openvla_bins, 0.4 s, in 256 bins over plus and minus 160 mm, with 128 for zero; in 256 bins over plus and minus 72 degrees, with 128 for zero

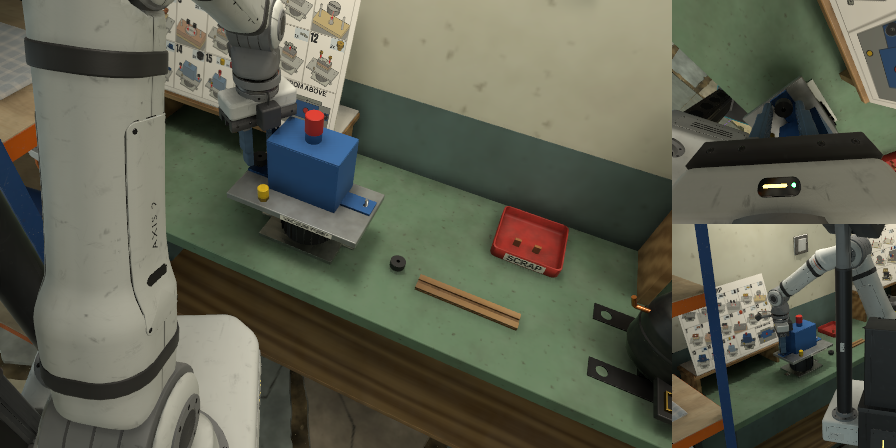R -126 -118 811, -8 69 72, 83 -35 43, 32. Base. Camera 648, 8 -68 -72

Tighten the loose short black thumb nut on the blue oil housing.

128 128 128 135 69 65 75 128 128 128
